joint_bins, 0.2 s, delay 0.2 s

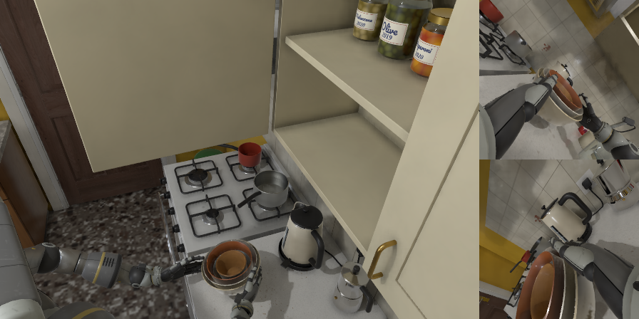R joints -2 17 14 96 72 -36 42, 551 -288 151, 59 81 -9, 78 -59 -23, 25, tips 57 74 72, 27 107 93, 5 115 98, -18 111 92, -38 93 80. L joints 44 19 -90 71 -137 -33 -80, 480 -138 122, -22 -97 13, -98 22 -1, 26, tips 47 -87 62, 25 -119 80, -16 -132 78, -19 -121 83, -34 -103 72. Torso joints 406. Camera -68 -594 1192, 70 35 -62, 44 -90 0

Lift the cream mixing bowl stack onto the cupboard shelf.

128 128 128 128 128 128 128 29 128 128 128 128 129 128 127 129 127 128 128 128 128 128 128 128 128 128 128 128 128 128 36 128 128 128 126 129 130 132 130 129 128 127 126 128 128 128 128
